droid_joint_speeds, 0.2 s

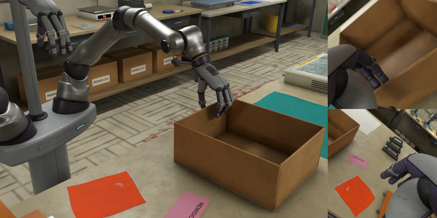R joints -37 -5 97 -44 76 50, 395 -242 377, 0 0 -100, 98 -22 0, 106, tips 16 -12 136, 28 115 137, 5 116 138, -18 116 134. L joints -17 48 64 -29 39 15, 706 116 119, -1 0 -100, -97 23 1, 43, tips 17 -22 137, 25 -80 138, 6 -82 137, -15 -82 134. Camera 1109 -880 608, -46 78 -42, 86 50 0

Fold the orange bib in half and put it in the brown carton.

[0.00, 0.00, 0.00, 0.00, 0.00, 0.00, 0.00, 0.000, 0.000, 0.000, 0.000, 0.000, 0.000, 0.000, 0.000, 0.000, 0.000, 0.000, 0.000, 0.00, 0.00, -0.02, 0.03, 0.01, -0.05, 0.68, 0.000, -0.028, 0.000, 0.000, 0.021, 0.000, 0.000, 0.020, 0.000, 0.002, 0.024, 0.000]
